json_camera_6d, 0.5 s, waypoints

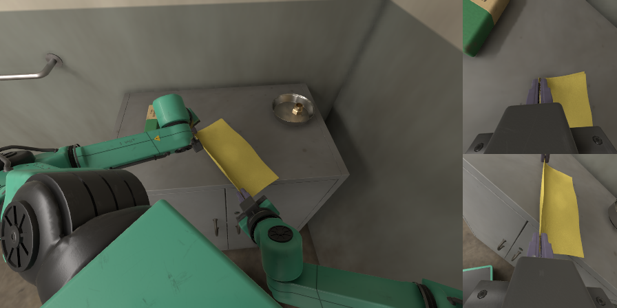R 29 108 567, -24 -23 94, 77 -64 4, 2. L -128 -72 698, 3 9 100, 77 -64 4, 2. Camera 548, 0 -59 -81
{"right": {"position": [0.029, 0.108, 0.567], "rotation": [-0.593, -0.736, -0.327, 0.770, -0.637, 0.040], "gripper": 0.002}, "left": {"position": [-0.128, -0.072, 0.698], "rotation": [-0.639, -0.765, 0.088, 0.769, -0.638, 0.038], "gripper": 0.002}}

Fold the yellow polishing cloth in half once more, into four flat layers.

{"right": {"position": [0.025, 0.110, 0.564], "rotation": [-0.586, -0.743, -0.322, 0.773, -0.633, 0.053], "gripper": 0.015}, "left": {"position": [-0.132, -0.070, 0.696], "rotation": [-0.632, -0.771, 0.081, 0.775, -0.630, 0.050], "gripper": 0.015}}
